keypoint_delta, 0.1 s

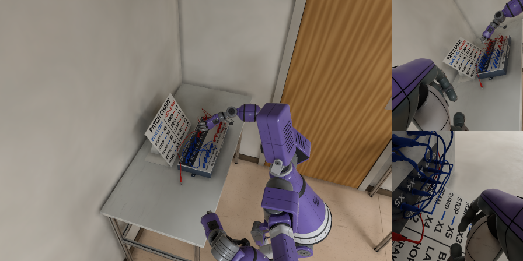R 20 1286 1351, -78 47 41, -49 -5 -87, 11, tips 18 29 106, 18 65 108, 6 43 74, -10 40 66. L 52 1050 526, -8 96 26, 29 27 -92, 10, tips 18 -29 106, 18 -65 107, 6 -43 75, -10 -40 66. Base. Camera 1466, 0 70 71, 100 1 0

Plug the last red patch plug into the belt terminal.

R475477478520543479513533474t500500500i500500500m500500500r500499500 L499500500500499505502502497t499500500i500500500m500500499r500500500 B500500500
